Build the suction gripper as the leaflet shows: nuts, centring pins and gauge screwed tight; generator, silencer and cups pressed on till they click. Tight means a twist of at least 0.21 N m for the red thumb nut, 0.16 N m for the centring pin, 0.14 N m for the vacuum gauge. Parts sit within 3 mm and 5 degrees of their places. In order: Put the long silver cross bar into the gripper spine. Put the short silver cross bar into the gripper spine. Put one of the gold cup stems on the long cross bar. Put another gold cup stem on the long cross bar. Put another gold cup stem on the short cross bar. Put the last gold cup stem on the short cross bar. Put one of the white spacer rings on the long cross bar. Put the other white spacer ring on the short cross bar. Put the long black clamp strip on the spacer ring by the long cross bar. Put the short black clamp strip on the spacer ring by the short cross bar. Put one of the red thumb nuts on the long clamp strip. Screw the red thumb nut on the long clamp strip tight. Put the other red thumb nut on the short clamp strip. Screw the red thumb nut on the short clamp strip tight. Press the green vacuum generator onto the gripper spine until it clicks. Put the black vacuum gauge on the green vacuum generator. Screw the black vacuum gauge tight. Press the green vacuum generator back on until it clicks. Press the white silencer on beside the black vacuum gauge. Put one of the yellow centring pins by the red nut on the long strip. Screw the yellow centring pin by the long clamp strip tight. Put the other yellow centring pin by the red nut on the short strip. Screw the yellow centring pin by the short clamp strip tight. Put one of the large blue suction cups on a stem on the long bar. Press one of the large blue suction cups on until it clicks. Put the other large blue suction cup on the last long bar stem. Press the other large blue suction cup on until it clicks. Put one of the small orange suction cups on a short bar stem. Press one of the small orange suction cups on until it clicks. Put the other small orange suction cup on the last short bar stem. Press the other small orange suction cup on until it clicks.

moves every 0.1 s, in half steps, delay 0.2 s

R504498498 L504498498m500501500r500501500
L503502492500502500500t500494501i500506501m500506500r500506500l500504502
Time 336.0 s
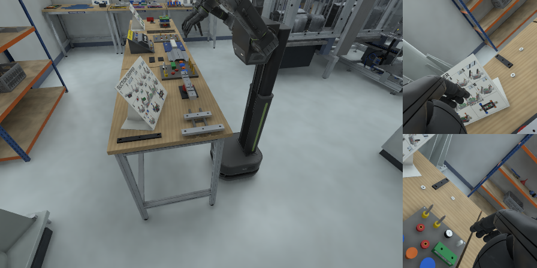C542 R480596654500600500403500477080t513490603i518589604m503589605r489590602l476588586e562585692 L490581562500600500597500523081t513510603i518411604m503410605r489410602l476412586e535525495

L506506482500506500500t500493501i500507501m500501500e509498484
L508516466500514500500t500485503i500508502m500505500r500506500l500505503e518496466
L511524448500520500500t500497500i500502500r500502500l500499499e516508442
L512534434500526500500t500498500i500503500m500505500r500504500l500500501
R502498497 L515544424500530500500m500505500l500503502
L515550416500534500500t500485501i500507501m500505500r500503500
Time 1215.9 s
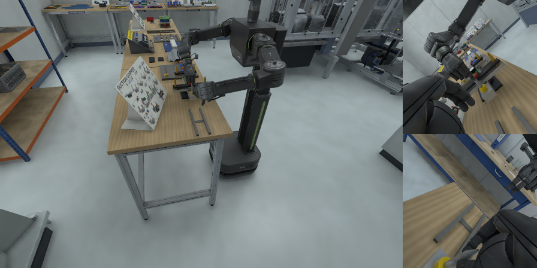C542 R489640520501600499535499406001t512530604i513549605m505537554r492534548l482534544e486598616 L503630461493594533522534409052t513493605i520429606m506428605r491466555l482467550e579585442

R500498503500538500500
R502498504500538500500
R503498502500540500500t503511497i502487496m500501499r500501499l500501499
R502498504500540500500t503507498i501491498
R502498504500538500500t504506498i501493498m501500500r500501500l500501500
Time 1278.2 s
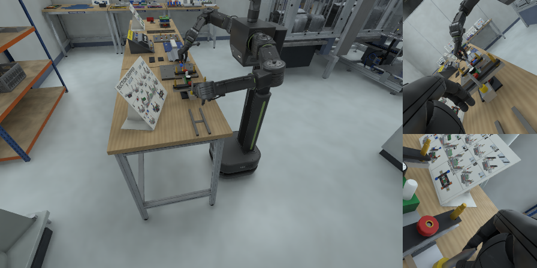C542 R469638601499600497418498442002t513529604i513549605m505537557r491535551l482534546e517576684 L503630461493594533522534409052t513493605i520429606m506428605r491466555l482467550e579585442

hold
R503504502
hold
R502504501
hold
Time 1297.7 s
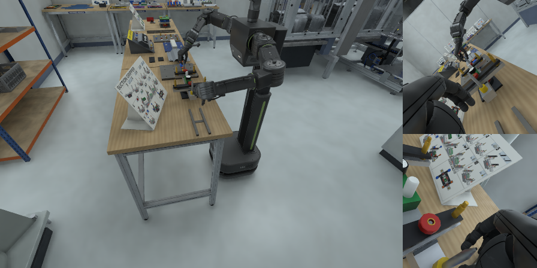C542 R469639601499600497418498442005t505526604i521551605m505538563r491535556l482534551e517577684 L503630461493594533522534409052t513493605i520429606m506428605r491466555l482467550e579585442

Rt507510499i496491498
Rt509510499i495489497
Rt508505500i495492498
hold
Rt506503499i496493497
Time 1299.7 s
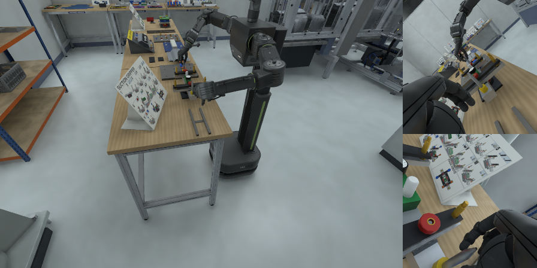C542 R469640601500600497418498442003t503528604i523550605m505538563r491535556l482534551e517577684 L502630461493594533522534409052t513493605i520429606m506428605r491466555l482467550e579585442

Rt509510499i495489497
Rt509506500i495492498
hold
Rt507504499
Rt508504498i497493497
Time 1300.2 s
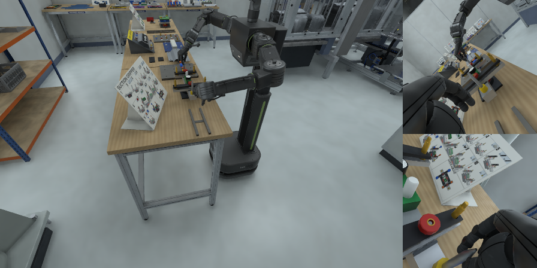C542 R469639601499600497418498442000t506534605i520546606m505538563r491535556l482534551e517577684 L503630461493594533522534409052t513493605i520429606m506428605r491466555l482467550e579585442

Ri497492496
Rt508505497i496492496
Rt508506497i497491496
Rt508507497
hold
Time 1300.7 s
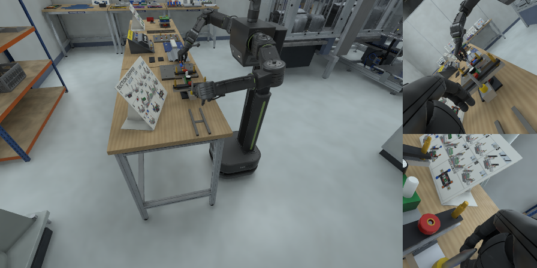C542 R469640601499600497418498442000t509532603i515547605m505538563r491535556l482534551e517577684 L502630461493594533522534409052t513493605i520429606m506428605r491466555l482467550e579585442

Rt503496501i499502500
Rt503493501i499505500
Rt502491501i499506500
Rt499494500i501504500
Rt494498500i506501500
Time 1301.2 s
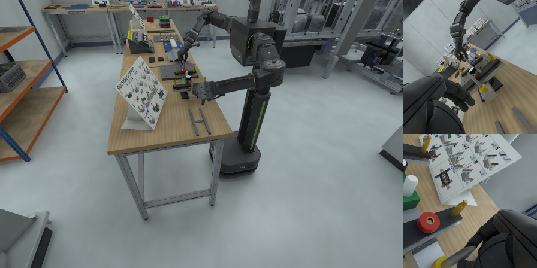C542 R469639601499600497418498442005t513527604i513551605m505538563r491535556l482534551e517577684 L503630461492594533522534409052t513493605i520429606m506428605r491466555l482467550e579585442

Rt490503500i509497500
Rt490506500i510495500
Rt495507500i505494500
Rt502508500i499492499
Rt508510499i495490497
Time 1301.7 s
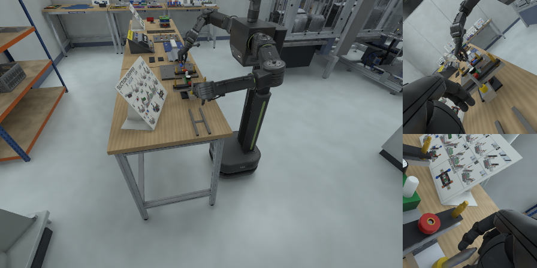C542 R469640601499600497418498442001t502529604i524549605m505538563r491535556l482534551e517577684 L503630461493594533522534409052t513493605i520429606m506428605r491466555l482467550e579585442

Rt509509499i494489497
Rt508504499i496493497
Ri496493497
hold
Rt508505499i497492497
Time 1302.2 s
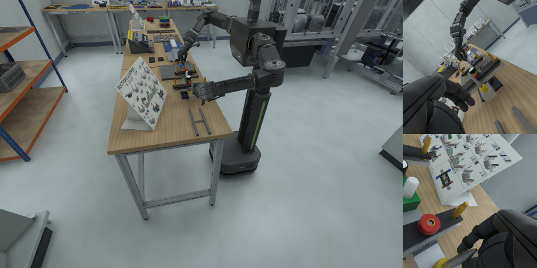C542 R469639601499600497418498442000t507534604i520546606m505538563r491535556l482534551e517577684 L503630461493594533522534409052t513493605i520429606m506428605r491466555l482467550e579585442

Rt508505498i497492497
Ri497492496
Rt508506497i497491496
hold
hold
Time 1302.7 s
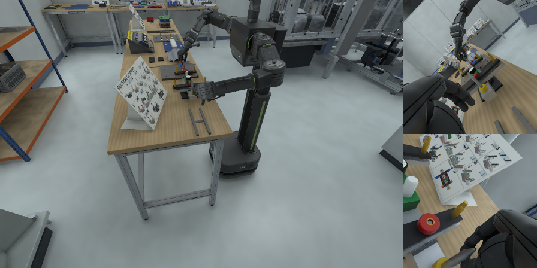C542 R469640601499600497418498442000t509533604i515547605m505538563r491535556l482534551e517577684 L502630461493594533522534409052t513493605i520429606m506428605r491466555l482467550e579585442

Rt504493501i499504500
Rt503490501i499507500
Rt502491501i500506500
Rt496496500i504503500
Rt491501500i508499500
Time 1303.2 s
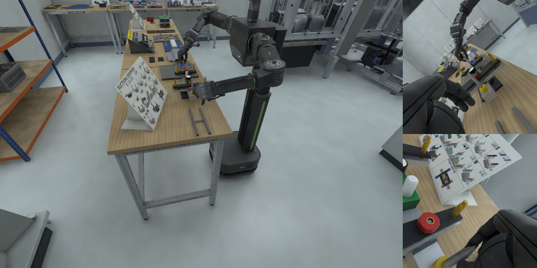C542 R469639601499600497418497442006t513526604i513552605m505538563r491535556l482534551e517577684 L503630461492594533522534409052t513493605i520429606m506428605r491466555l482467550e579585442

Rt489505500i510496500
Rt493506500i507494500
Rt500508500i502493500
Rt506509499i496491498
Rt509510499i494489497
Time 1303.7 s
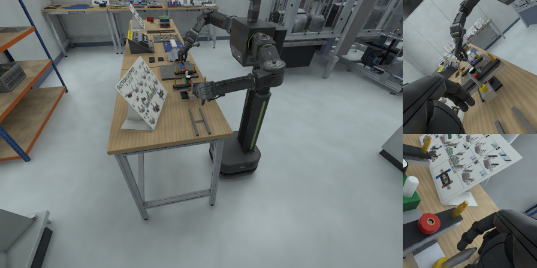C542 R469640601499600497418498442000t502530604i524548605m505538563r491535556l482534551e517577684 L503630461493594533522534409052t513493605i520429606m506428605r491466555l482467550e579585442

Rt508505500i495492498
hold
R502500504t508504499i497493497
Rt508505498i497493496
Ri496492496
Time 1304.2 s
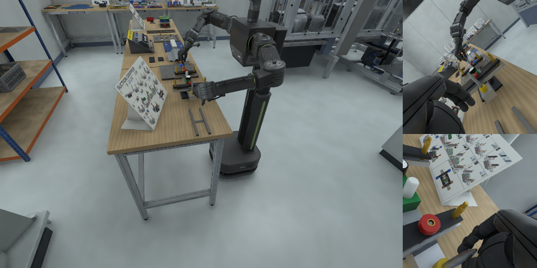C542 R469639601499600497418497442000t506534605i520546606m505538563r491535556l482534551e517577684 L503630461493594533522534409052t513493605i520429606m506428605r491466555l482467550e579585442

Rt508506497
hold
Rt508507497i499491497
hold
Rt503495501i498502500
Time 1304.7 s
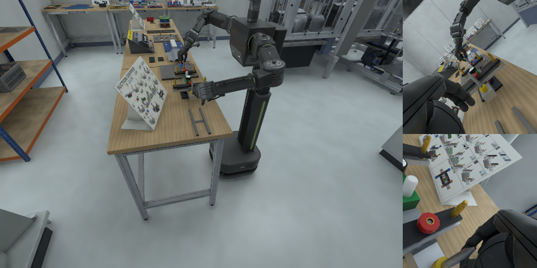C542 R469640601499600497418498442000t510533603i515548605m505538563r491535556l482534551e517577684 L502630461493594533522534409052t513493605i520429606m506428605r491466555l482467550e579585442

Rt503492501i499506500
Rt502491501
Rt498495500i502504500
Rt493499500i507500500
Rt490504500i510497500
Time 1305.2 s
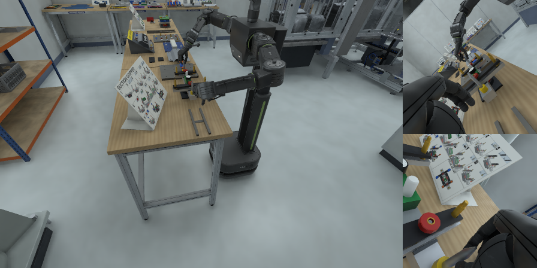C542 R469639601499600497418498442007t513525604i513552605m505538563r491535556l482534551e517577684 L503630461492594533522534409052t513493605i520429606m506428605r491466555l482467550e579585442

Rt490505500i509495500
Rt496507500i503494500
Rt503509499i497492498
Rt508510499i494489497
Rt510506499i495491497
